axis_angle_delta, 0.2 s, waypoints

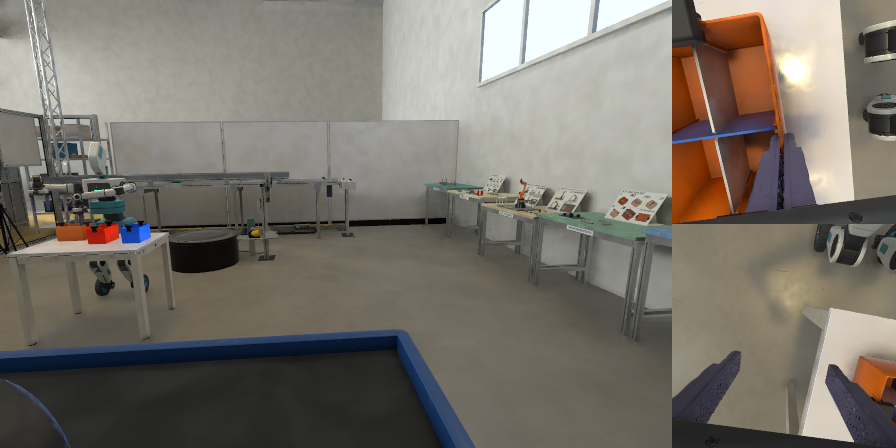R 439 -328 203, 0 0 -100, -3 100 0, 100. L 467 2 47, 0 0 -100, -100 0 0, 2. Base. Camera 3613 1946 596, -98 8 -19, 9 100 -1

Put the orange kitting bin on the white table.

right position: 0.1 0.0 -0.1; rotation: 0.12 0.99 -0.11 0.1
left position: 0.0 0.0 -0.3; gripper: 2.8
base: 0.0 0.0 0.0
